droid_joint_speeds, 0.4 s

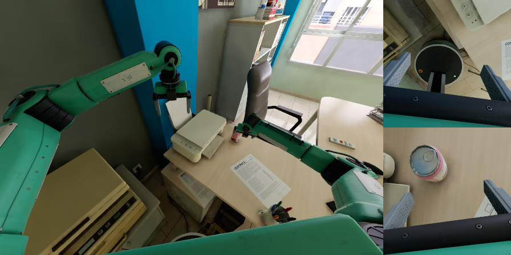R joints 45 51 -56 87 40 -71 63, 685 -440 148, 41 -22 -89, -49 -87 -1, 110. L joints 93 16 -76 90 -87 105 -105, 578 5 465, 0 0 -100, 0 -100 0, 110. Torso joints 730. Camera 138 -12 786, 72 -9 -69, -13 -99 0

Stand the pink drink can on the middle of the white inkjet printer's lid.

[0.07, -0.07, -0.09, -0.03, -0.08, 0.03, 0.06, 0.00, 0.00, 0.00, 0.00, 0.00, 0.00, 0.00, 0.00, 0.00, -0.001]
